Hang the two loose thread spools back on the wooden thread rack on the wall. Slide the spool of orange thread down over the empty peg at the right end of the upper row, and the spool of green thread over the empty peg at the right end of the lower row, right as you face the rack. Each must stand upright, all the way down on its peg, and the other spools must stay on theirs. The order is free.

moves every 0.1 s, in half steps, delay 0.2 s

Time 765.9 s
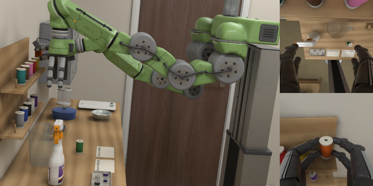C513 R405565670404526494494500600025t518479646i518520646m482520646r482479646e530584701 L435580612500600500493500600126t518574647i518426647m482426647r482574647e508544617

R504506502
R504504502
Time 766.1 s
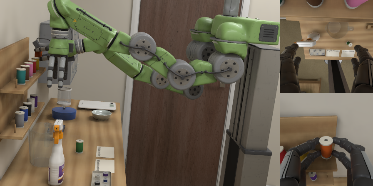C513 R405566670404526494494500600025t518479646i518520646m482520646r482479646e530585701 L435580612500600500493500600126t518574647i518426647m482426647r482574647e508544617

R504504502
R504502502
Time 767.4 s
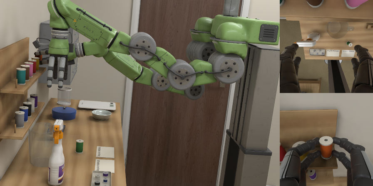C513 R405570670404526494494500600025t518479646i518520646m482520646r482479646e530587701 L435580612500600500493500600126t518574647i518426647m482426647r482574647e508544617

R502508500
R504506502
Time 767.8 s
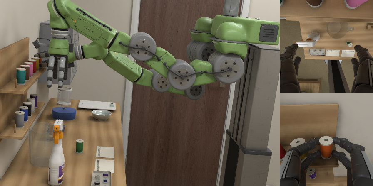C513 R405573670404526494494500600025t518479646i518520646m482520646r482479646e531588701 L435580612500600500493500600126t518574647i518426647m482426647r482574647e508544617

hold
hold
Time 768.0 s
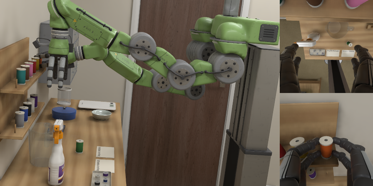C513 R405573670404526494494500600025t518479646i518520646m482520646r482479646e531589701 L435580612500600500493500600126t518574647i518426647m482426647r482574647e508544617

Rt500507498i500491497m500491497r500509497
Rt500502499i500497499m500497499r500503499
Rt500499500i500501500m500501500r500499500
Rt500499500i500501500m500501500r500499500
Rt500498500i500502500m500502500r500498500
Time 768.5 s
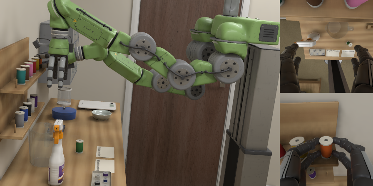C513 R405573670404526494494500600027t518479647i518521647m482521647r482478646e531589701 L435580612500600500493500600126t518574647i518426647m482426647r482574647e508544617

Rt500498500i500502500m500502500r500498500
Rt500495500i500506500m500506500r500494500
Rt500494500i500506500m500506500
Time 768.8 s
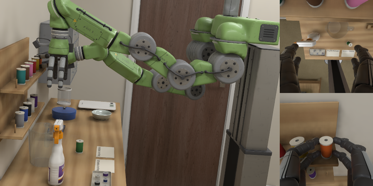C513 R405573670404526494494500600029t518477647i518522647m482522647r482477646e531589701 L435580612500600500493500600126t518574647i518426647m482426647r482574647e508544617

Rm500505500
Rt500498500
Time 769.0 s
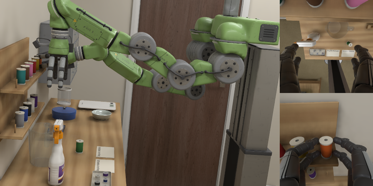C513 R405573670404526494494500600033t518475647i518524647m482524647r482475646e531589701 L435580612500600500493500600126t518574647i518426647m482426647r482574647e508544617

R504500502
R506498502
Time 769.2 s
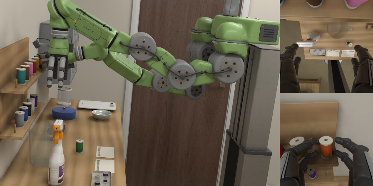C513 R405573670404526494494500600041t518471647i518528647m482528647r482472646e531589701 L435580612500600500493500600126t518574647i518426647m482426647r482574647e508544617

R510496503
R516496503
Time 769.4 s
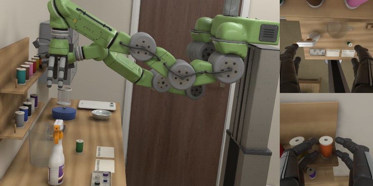C513 R405573670404526494494500600042t518471647i518529647m482529647r482471646e531589701 L435580612500600500493500600126t518574647i518426647m482426647r482574647e508544617

R522498503
R532498504
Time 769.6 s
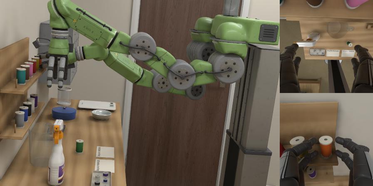C513 R406573670404526494494500600042t518471647i518529647m482529647r482471646e532589701 L435580612500600500493500600126t518574647i518426647m482426647r482574647e508544617

R540496504
R542498502
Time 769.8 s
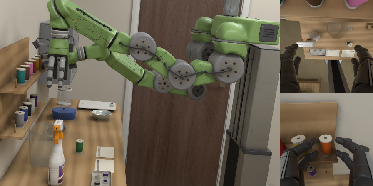C513 R408573670404526494494500600042t518471647i518529647m482529647r482471646e533590702 L435580612500600500493500600126t518574647i518426647m482426647r482574647e508544617

R538498502
R530498504
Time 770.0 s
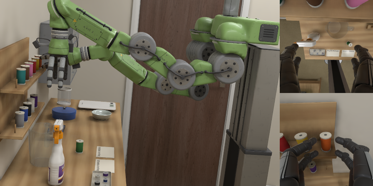C513 R412573670404526494494500600042t518471647i518529647m482529647r482471646e536591703 L435580612500600500493500600126t518574647i518426647m482426647r482574647e508544617

R522498503
R512500503
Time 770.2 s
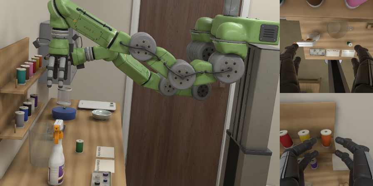C513 R416573670404526494494500600042t518471647i518529647m482529647r482471646e539593703 L435580612500600500493500600126t518574647i518426647m482426647r482574647e508544617

hold
hold
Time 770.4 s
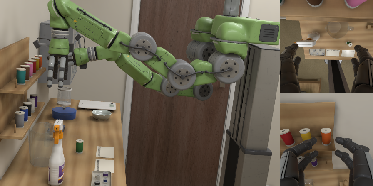C513 R419573671403525494494500600042t518471647i518529647m482529647r482471646e541593704 L435580612500600500493500600126t518574647i518426647m482426647r482574647e508544617

hold
R510500501t500498500i500503500m500503500r500497500
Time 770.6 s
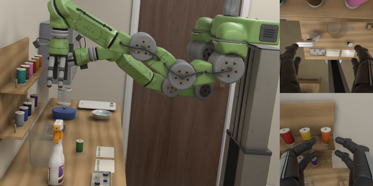C513 R419573671404526494494500600042t518471647i518529647m482529647r482471646e541594704 L435580612500600500493500600126t518574647i518426647m482426647r482574647e508544617

R518504499t500496500i500504500m500504500r500496500
R532510498
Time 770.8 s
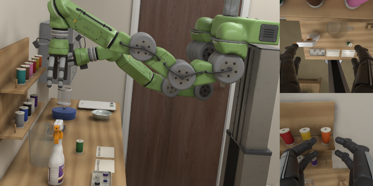C513 R419573671404526494494500600042t518471647i518529647m482529647r482471646e541593704 L435580612500600500493500600126t518574647i518426647m482426647r482574647e508544617

R544516498
R554528497
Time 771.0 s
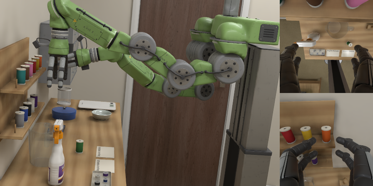C513 R421574670404526494494500600047t518468647i518532647m482532647r482469646e543594704 L435580612500600500493500600126t518574647i518426647m482426647r482574647e508544617

R562538495r500499500
R566546496
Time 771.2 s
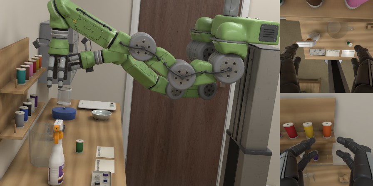C513 R426576670403526494494500600049t518467647i518533647m482533647r482468646e546596705 L435580612500600500493500600126t518574647i518426647m482426647r482574647e508544617

R562550495
R556556497
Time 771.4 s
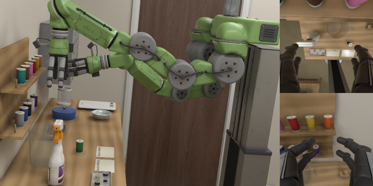C513 R433581669404526494494500600050t518467647i518533647m482533647r482467646e552600707 L435580612500600500493500600126t518574647i518426647m482426647r482574647e508544617

R552562497
R550564497
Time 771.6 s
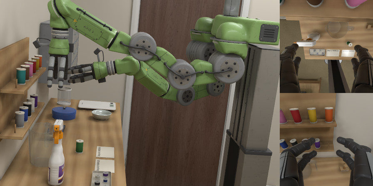C513 R440586669404525494494500600050t518467647i518533647m482533647r482467646e558603709 L435580612500600500493500600126t518574647i518426647m482426647r482574647e508544617

R548566495
R546568493
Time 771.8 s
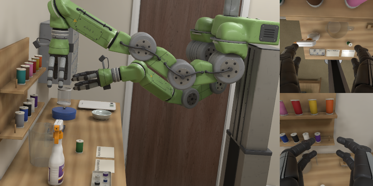C513 R445594668404526494494500600050t518467647i518533647m482533647r482467646e564607712 L435580613500600500493500600126t518574647i518426647m482426647r482574647e508544617

R544570492
R542572494
